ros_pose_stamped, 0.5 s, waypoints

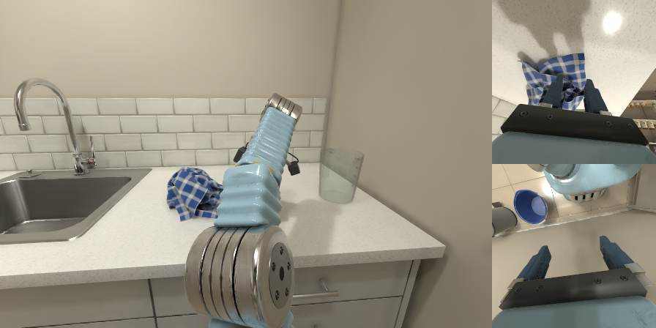R 313 -138 941, 0 0 -100, 0 100 0, 94. L 3 591 974, -41 19 -89, -43 -90 0, 40. Camera -21 94 1203, 9 95 -29, 100 -9 0
right_pose: {position: {x: 0.3129, y: -0.1383, z: 0.9413}, orientation: {x: 0.000, y: -1.000, z: 0.000, w: 0.001}}
right_gripper: {position: 0.0940}
left_pose: {position: {x: 0.0026, y: 0.5905, z: 0.9736}, orientation: {x: -0.949, y: 0.214, z: 0.228, w: 0.050}}
left_gripper: {position: 0.0404}

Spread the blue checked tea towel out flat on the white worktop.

right_pose: {position: {x: 0.3128, y: -0.1382, z: 0.9413}, orientation: {x: 0.000, y: -1.000, z: 0.000, w: 0.001}}
left_pose: {position: {x: 0.0028, y: 0.5897, z: 0.9318}, orientation: {x: -0.975, y: 0.219, z: 0.028, w: 0.006}}
